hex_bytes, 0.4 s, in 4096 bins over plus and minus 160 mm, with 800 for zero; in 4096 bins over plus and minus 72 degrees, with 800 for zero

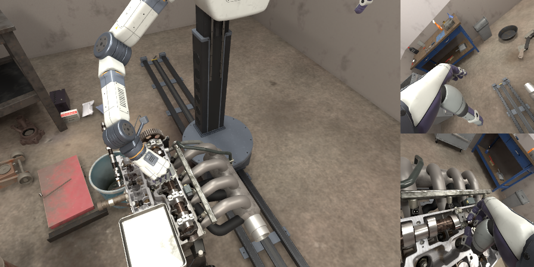R -138 737 472, 0 100 0, 93 0 -37, 4, tips 14 34 105, 18 62 108, 7 44 68, -10 41 59, -21 40 54. L 364 217 506, 0 100 0, -44 0 90, 96, tips 15 12 123, 21 -106 124, 4 -106 125, -13 -107 122, -28 -104 102. Base. Camera 1474, -1 74 68, 100 1 0

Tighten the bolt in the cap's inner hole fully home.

800800800800800800FF182883480C8008008007F38008648038028637FB7F484C800800800800800800000800800800800800800800800800800800800800800800800800800
